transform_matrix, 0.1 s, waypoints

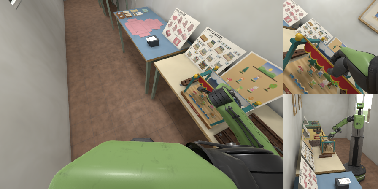R 429 -435 1021, 17 -27 -95, 64 -70 32, 18, tips 16 43 123, 21 78 126, 4 73 126, -9 33 67. Base. Camera 118 1 1520, 51 2 -86, 3 -100 0
matrix: 0.751 0.639 0.169 0.429 0.658 -0.701 -0.275 -0.435 -0.057 0.317 -0.947 1.021; gripper: 0.018; thumb: 0.016 0.043 0.123; index: 0.021 0.078 0.126; middle: 0.004 0.073 0.126; ring: -0.009 0.033 0.067
base: 0.000 0.000 0.000

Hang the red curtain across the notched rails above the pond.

matrix: 0.750 0.638 0.175 0.429 0.659 -0.698 -0.279 -0.436 -0.055 0.324 -0.944 1.035; middle: 0.004 0.074 0.127; ring: -0.009 0.034 0.067
